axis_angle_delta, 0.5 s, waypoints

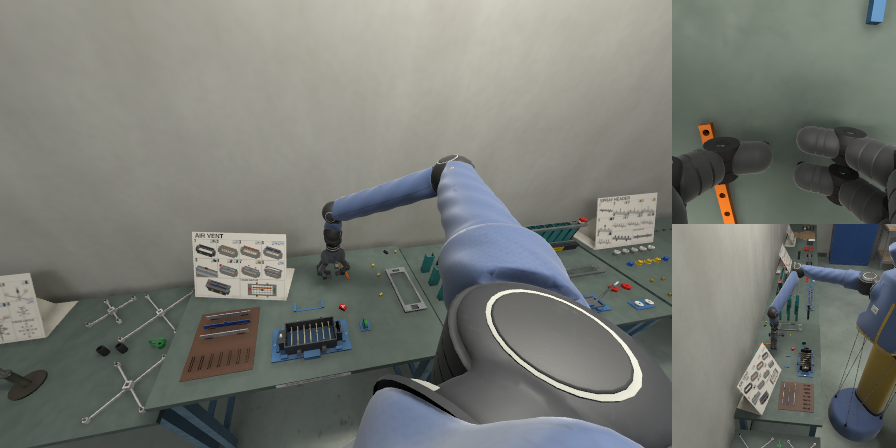R 680 -526 31, 0 0 -100, 52 85 0, 16, tips 0 -20 158, 15 19 160, -15 18 160. Base. Camera 123 -67 875, 61 -52 -60, -65 -76 0

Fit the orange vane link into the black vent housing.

position: -2.6 -7.0 -0.1; rotation: 0.00 -0.01 1.00 11.2; gripper: 1.5; thumb: 0.0 0.0 0.0; index: 0.0 0.0 0.0; middle: 0.0 0.0 0.0
base: 0.0 0.0 0.0
